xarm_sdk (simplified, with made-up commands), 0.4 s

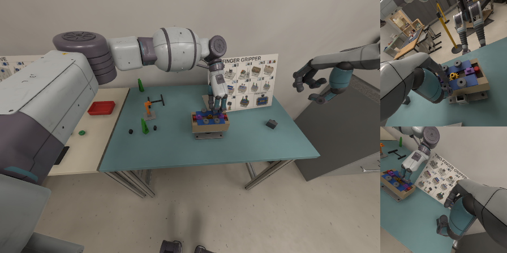R 615 -298 300, 0 0 -100, 90 43 0, 13, tips 24 34 133, 26 82 135, 9 54 93. L 690 -20 131, -1 -3 -100, 87 50 -2, 13, tips 33 -41 152, 35 -77 155, 8 -71 153. Base. Head 11 51. Camera 203 13 561, 62 12 -77, 18 -98 0
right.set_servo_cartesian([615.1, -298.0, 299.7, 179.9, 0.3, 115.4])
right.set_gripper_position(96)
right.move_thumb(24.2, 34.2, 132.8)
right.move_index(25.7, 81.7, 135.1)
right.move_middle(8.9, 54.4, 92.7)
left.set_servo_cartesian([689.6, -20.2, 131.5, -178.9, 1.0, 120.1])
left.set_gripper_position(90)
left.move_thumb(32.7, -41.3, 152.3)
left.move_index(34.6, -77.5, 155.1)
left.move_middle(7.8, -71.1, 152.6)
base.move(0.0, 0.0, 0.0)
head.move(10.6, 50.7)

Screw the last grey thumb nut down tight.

right.set_servo_cartesian([614.1, -297.5, 299.8, 179.9, 0.3, 115.5])
right.set_gripper_position(100)
right.move_thumb(24.3, 34.2, 132.8)
right.move_index(25.2, 82.4, 135.5)
right.move_middle(8.9, 54.4, 92.8)
left.set_servo_cartesian([687.7, -20.1, 130.3, -178.8, 0.1, 82.1])
left.set_gripper_position(0)
left.move_thumb(17.7, -64.4, 143.2)
left.move_index(30.9, -59.2, 148.5)
left.move_middle(8.7, -67.3, 150.5)
base.move(-0.1, -0.2, 0.0)
